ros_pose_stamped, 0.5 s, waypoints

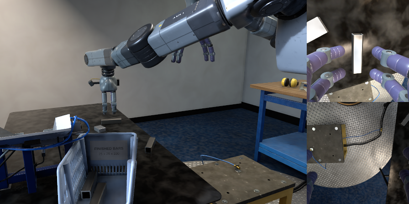R 563 90 1140, 0 0 -100, 0 100 0, 151, tips 22 -87 176, 22 87 176, -22 87 176, -22 -87 176. L 822 412 885, 18 -4 -98, 96 -22 19, 45, tips 22 33 176, 22 -32 176, -22 -32 176, -22 32 176. Camera -373 718 1210, 88 -41 -23, -42 -91 0
right_pose: {position: {x: 0.5629, y: 0.0896, z: 1.1399}, orientation: {x: 0.000, y: -1.000, z: 0.000, w: 0.000}}
right_gripper: {position: 0.1513}
right_thumb: {thumb_x: 0.0221, thumb_y: -0.0874, thumb_z: 0.1760}
right_index: {index_x: 0.0221, index_y: 0.0872, index_z: 0.1761}
right_middle: {middle_x: -0.0221, middle_y: 0.0872, middle_z: 0.1761}
right_ring: {ring_x: -0.0221, ring_y: -0.0872, ring_z: 0.1761}
left_pose: {position: {x: 0.8217, y: 0.4118, z: 0.8848}, orientation: {x: 0.778, y: 0.621, z: 0.061, w: 0.073}}
left_gripper: {position: 0.0452}
left_thumb: {thumb_x: 0.0221, thumb_y: 0.0325, thumb_z: 0.1761}
left_index: {index_x: 0.0221, index_y: -0.0319, index_z: 0.1757}
left_middle: {middle_x: -0.0221, middle_y: -0.0318, middle_z: 0.1757}
left_ring: {ring_x: -0.0221, ring_y: 0.0319, ring_z: 0.1757}

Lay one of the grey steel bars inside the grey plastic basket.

right_pose: {position: {x: 0.5629, y: 0.0898, z: 1.1399}, orientation: {x: 0.000, y: -1.000, z: 0.000, w: 0.000}}
left_pose: {position: {x: 0.8281, y: 0.4023, z: 0.8400}, orientation: {x: 0.777, y: 0.621, z: 0.065, w: 0.080}}
left_gripper: {position: 0.0455}
left_index: {index_x: 0.0221, index_y: -0.0322, index_z: 0.1758}
left_middle: {middle_x: -0.0221, middle_y: -0.0322, middle_z: 0.1758}
left_ring: {ring_x: -0.0221, ring_y: 0.0322, ring_z: 0.1758}
